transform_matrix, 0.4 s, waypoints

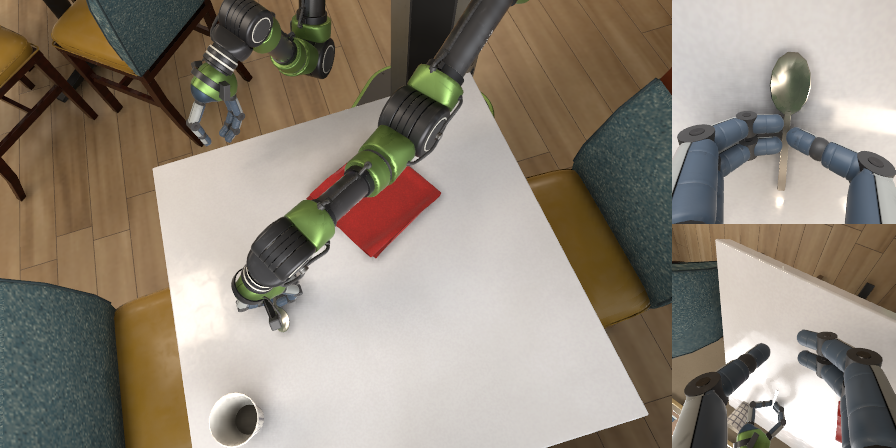R 573 -206 95, 46 0 -89, -83 34 -44, 26, tips 0 -23 146, 12 21 147, -12 21 147. L 799 55 3, -2 1 -100, 75 -66 -2, 2, tips 0 11 128, 12 -9 130, -12 -8 130. Camera 886 342 879, -29 -27 -92, -48 87 -10
right matrix: -0.301 -0.833 0.465 0.573 -0.941 0.340 -0.001 -0.206 -0.157 -0.437 -0.886 0.095; gripper: 0.026; thumb: 0.000 -0.023 0.146; index: 0.012 0.021 0.147; middle: -0.012 0.021 0.147
left matrix: 0.657 0.754 -0.015 0.799 0.754 -0.657 0.013 0.055 0.000 -0.020 -1.000 0.003; gripper: 0.002; thumb: 0.000 0.011 0.128; index: 0.012 -0.009 0.130; middle: -0.012 -0.008 0.130

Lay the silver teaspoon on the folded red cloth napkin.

right matrix: -0.301 -0.833 0.465 0.573 -0.941 0.339 -0.002 -0.205 -0.156 -0.438 -0.885 0.096; thumb: 0.000 -0.022 0.146; index: 0.012 0.022 0.147
left matrix: 0.656 0.754 -0.015 0.799 0.754 -0.656 0.013 0.055 0.000 -0.020 -1.000 0.025; gripper: 0.000; thumb: 0.000 0.009 0.128; index: 0.012 -0.007 0.129; middle: -0.012 -0.006 0.130
